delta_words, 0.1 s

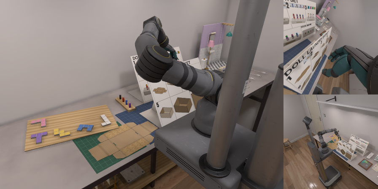R 127 326 933, 0 100 0, 84 0 55, 36, tips 13 15 104, 18 63 105, 3 64 105. Base. Camera 636, 1 46 89, 100 -1 0

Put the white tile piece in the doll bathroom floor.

R away 1 close 1t500500500i500500500m500500500 B506557500
